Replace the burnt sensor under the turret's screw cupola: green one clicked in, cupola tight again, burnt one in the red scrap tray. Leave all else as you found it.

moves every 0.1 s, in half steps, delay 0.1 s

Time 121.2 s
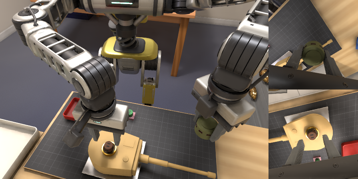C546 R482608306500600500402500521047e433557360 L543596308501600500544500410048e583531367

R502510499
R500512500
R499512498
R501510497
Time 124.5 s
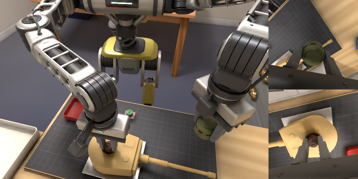C546 R482616306500600500402500522023e434562360 L543597308501600500544500410048e583531367

R503490501
R503494501
R501494502
R501494502
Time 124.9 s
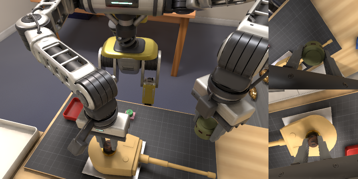C546 R482615306500600499402500521023e434561360 L543596308501600500544500410048e583531367

R501494502
R499496498
R499496498
R500494500
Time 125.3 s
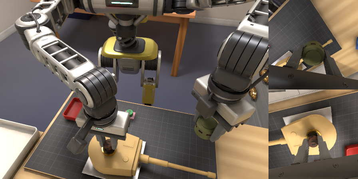C546 R482614306501600500402501521023e434560360 L543596308501600500544500410048e583531367

R500494500
R497496499
R498496501
hold
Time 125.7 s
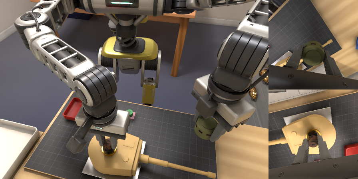C546 R482613306501600499402501521023e434560360 L543596308501600500544500410048e583531367

R500500500
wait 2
R500496500
R500490500
R501480502
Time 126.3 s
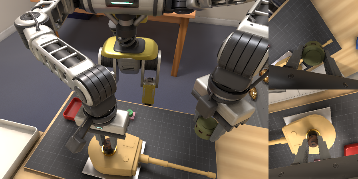C546 R482612306500600500402501521023e434560360 L543596308501600500544500410048e583531367

R499476504
R489474517
R480476533
R469484543
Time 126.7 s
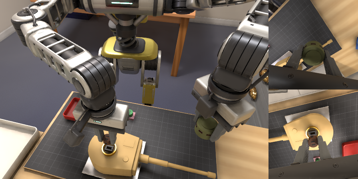C546 R481608307500600499402501521023e431557360 L543597308501600500544500410048e583531367

R464494549
R464502553503500501500
R464508555
R462512554
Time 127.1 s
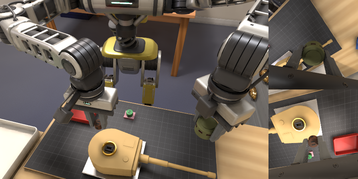C546 R474606318500600499402500521023e417557362 L543596308501600500544500410048e583531367

R462516554
R461520552
R462522549
R464522549
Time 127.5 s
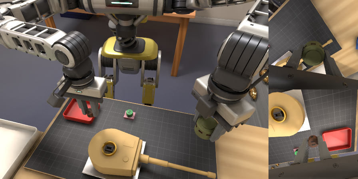C546 R466609329500600499402500521023e404559366 L543596308501600500544500410048e583531367

R466520548
R467524552
R468528554
R470534553
